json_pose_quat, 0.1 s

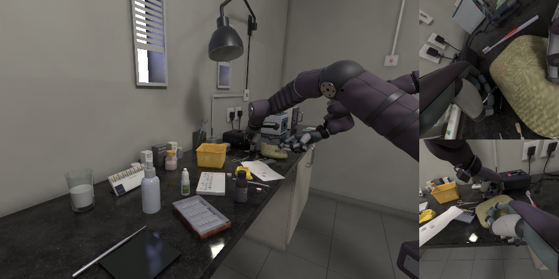R 609 245 784, -34 60 -72, 87 49 -1, 0, tips 35 89 106, 30 117 140, 5 31 67, -9 30 61, -21 30 56. L 764 375 757, 8 16 -98, -89 45 0, 0, tips 17 -31 121, 18 -51 123, 7 -36 70, -9 -34 61, -22 -34 55. Camera -154 770 1055, 95 -19 -23, -19 -98 2
{"right": {"position": [0.609, 0.245, 0.784], "rotation": [0.322, -0.471, -0.800, -0.186], "gripper": 0.000, "thumb": [0.035, 0.089, 0.106], "index": [0.030, 0.117, 0.140], "middle": [0.005, 0.031, 0.067], "ring": [-0.009, 0.030, 0.061], "little": [-0.021, 0.030, 0.056]}, "left": {"position": [0.764, 0.375, 0.757], "rotation": [0.075, -0.521, 0.849, 0.045], "gripper": 0.000, "thumb": [0.017, -0.031, 0.121], "index": [0.018, -0.051, 0.123], "middle": [0.007, -0.036, 0.070], "ring": [-0.009, -0.034, 0.061], "little": [-0.022, -0.034, 0.055]}}

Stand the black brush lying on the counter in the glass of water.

{"right": {"position": [0.609, 0.245, 0.781], "rotation": [0.324, -0.474, -0.799, -0.180], "index": [0.026, 0.115, 0.142], "middle": [0.005, 0.031, 0.068]}, "left": {"position": [0.757, 0.403, 0.757], "rotation": [0.070, -0.594, 0.800, 0.052], "thumb": [0.017, -0.033, 0.120], "index": [0.018, -0.049, 0.122], "ring": [-0.009, -0.034, 0.062], "little": [-0.022, -0.034, 0.056]}}
